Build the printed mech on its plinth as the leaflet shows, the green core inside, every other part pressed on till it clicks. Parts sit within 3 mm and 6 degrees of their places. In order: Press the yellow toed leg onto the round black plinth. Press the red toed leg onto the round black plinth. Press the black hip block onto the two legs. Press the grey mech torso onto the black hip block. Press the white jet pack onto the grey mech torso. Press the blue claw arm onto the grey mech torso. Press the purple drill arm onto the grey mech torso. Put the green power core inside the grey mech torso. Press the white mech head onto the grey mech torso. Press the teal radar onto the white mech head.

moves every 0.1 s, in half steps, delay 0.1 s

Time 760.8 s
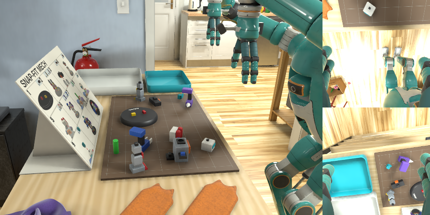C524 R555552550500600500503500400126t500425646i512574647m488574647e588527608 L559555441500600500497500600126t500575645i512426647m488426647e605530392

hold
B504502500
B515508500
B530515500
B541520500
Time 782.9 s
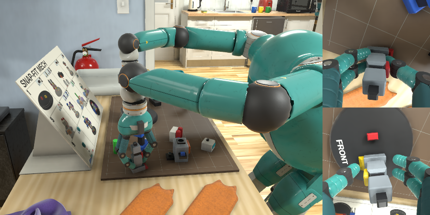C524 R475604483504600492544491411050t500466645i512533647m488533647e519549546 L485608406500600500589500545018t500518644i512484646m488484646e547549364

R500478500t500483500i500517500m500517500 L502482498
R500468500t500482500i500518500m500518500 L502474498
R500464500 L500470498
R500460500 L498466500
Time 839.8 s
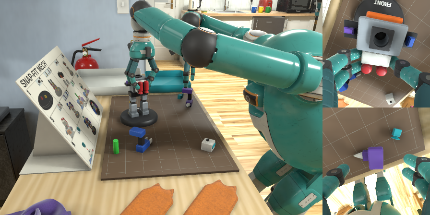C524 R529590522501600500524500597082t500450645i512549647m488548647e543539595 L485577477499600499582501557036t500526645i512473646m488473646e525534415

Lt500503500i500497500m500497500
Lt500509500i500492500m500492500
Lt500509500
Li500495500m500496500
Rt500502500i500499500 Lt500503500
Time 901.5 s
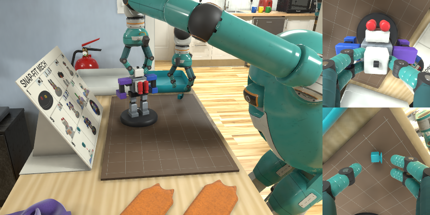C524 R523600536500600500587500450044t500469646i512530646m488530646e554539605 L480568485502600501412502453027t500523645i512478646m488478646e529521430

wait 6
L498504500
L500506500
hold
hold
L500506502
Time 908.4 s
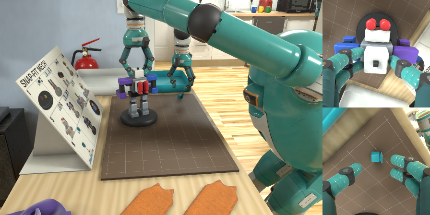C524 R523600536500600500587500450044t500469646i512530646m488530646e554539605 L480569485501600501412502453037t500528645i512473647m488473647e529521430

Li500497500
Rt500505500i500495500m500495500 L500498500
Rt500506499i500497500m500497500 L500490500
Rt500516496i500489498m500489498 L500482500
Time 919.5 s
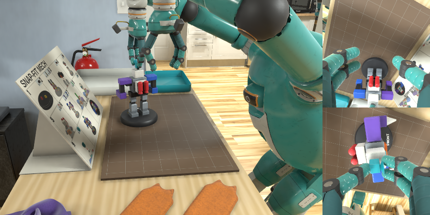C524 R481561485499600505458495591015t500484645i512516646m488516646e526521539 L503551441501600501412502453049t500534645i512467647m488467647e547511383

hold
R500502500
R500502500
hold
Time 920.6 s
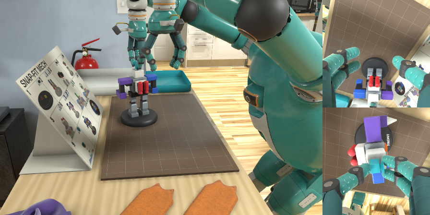C524 R481562485499600505458495591015t500484645i512516646m488516646e526522540 L503551441501600501412502453049t500534645i512467647m488467647e547511383

hold
R500504498
hold
R500504500
hold
R500506500
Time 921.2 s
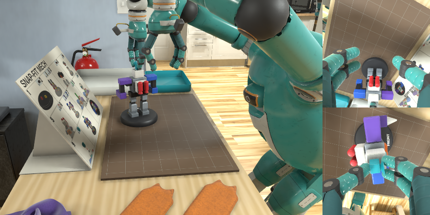C524 R481562485498600505458495591015t500484645i512516646m488516646e526522540 L503551441501600501412502453049t500534645i512467647m488467647e547511383

hold
hold
R498508498
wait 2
R500504500
R500502500
R500500500
R498498500
hold
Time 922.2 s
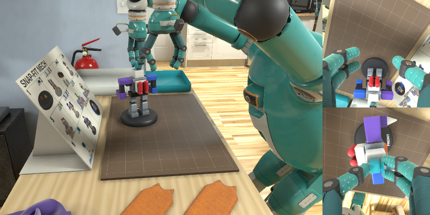C524 R481562485498600505458495591014t500484645i512516646m488516646e526522540 L503551441501600501412502453049t500534645i512467647m488467647e547511383

R500498500
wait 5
Rt500510497i500492498m500491497
Rt500501500i500499500m500499500
Rt500499500i500501500m500501500
Rt500498500i500503500m500503500
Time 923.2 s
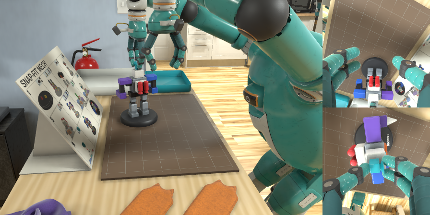C524 R481562485499600505458495591018t500482646i512517647m488517647e526522540 L503551441501600501412502453049t500534645i512467647m488467647e547511383

Rt500497499i500504499m500503499
Rt500492500i500508500m500508500
Rt500489500i500510500m500510500
hold
hold
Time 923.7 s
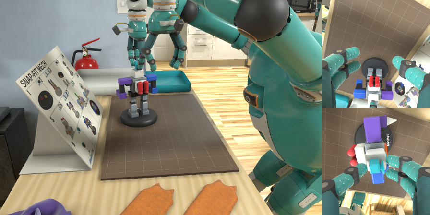C524 R481562485498600505458495591032t500475645i512524646m488524647e526522540 L503551441501600501412502453049t500534645i512467647m488467647e547511383

hold
hold
hold
R500492500t500491500i500509500m500508500
R500482498t500483500i500517500m500517500
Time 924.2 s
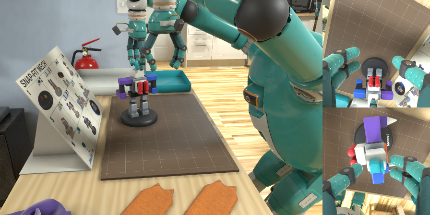C524 R481562485499600505458495591042t500470645i512529646m488529647e526522540 L503551441501600501412502453049t500534645i512467647m488467647e547511383

R500472498t500477500i500523500m500523500
R502470500
R502468502e513476492
R505466505e515468495
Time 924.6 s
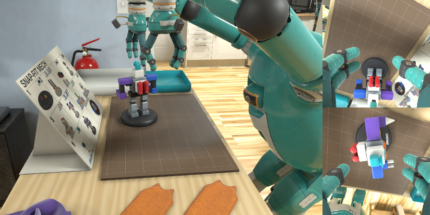C524 R481556485499600505458495591086t500448646i512551647m488551647e527520538 L503551441501600501412502453049t500534645i512467647m488467647e547511383

R512470512e514474510
R520476521
R528488530
R537492536 L500498500
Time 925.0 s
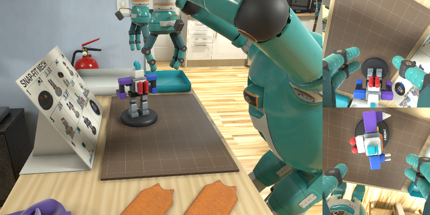C524 R484550488498600505458495591090t500446645i512553646m488553647e529514540 L503551441501600501412502453049t500534645i512467647m488467647e547512383

R542500541
R544500543
R544500545
R547500547
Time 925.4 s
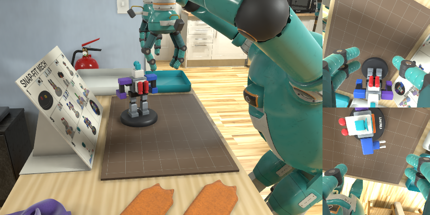C524 R493550497498600505458495591090t500446645i512553646m488553647e532513553 L503551441501600501412502453049t500534645i512467647m488467647e547512383

R547500549
R547500549
R549500548
R549500546e530496556
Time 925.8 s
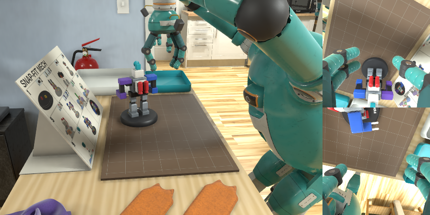C524 R504550508498600504458495591090t500446645i512553646m488553647e536513567 L503551441501600501412502453049t500534645i512467647m488467647e547512383

R549500546
R544500545
R542500543
R542500541
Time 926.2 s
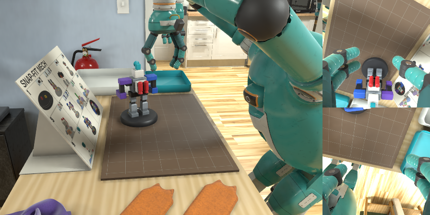C524 R514550518498600504458495591090t500446645i512553646m488553647e543513579 L503551441501600501412502453049t500534645i512467647m488467647e547512383

R539500540
R539498538
R534498533
R531500529
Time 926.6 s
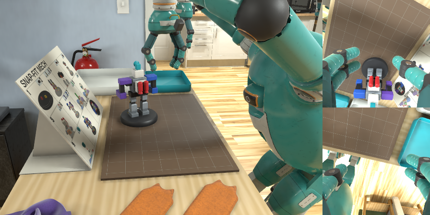C524 R523550526498600505458495591090t500446645i512553646m488553647e549514588 L503551441501600501412502453049t500534645i512467647m488467647e547512383

R527502526
R525500524
R520500519
R515500514
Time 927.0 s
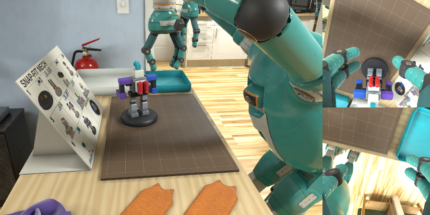C524 R528550531498600504458495591090t500446645i512553646m488553647e554515594 L503551441501600501412502453049t500534645i512467647m488467647e547512383

R508500509
hold
hold
hold
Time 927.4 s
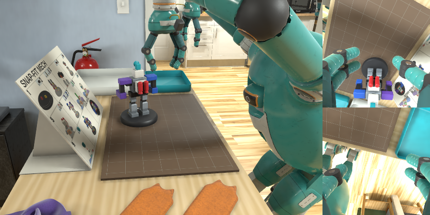C524 R530550533498600505458495591090t500446645i512553646m488553647e556516596 L503551441501600501412502453049t500534645i512467647m488467647e547512383

hold
hold
hold
hold
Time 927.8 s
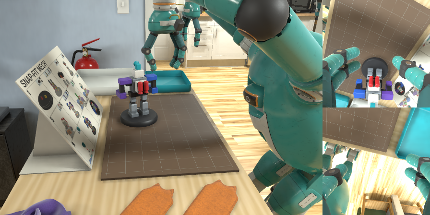C524 R530550533499600505458495591090t500446645i512553646m488553647e556516596 L503551441501600501412502453049t500534645i512467647m488467647e547512383

hold
hold
hold
hold
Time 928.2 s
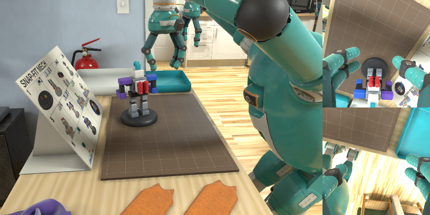C524 R530550533499600505458495591090t500446645i512553646m488553647e556516596 L503551441501600501412502453049t500534645i512467647m488467647e547512383

done
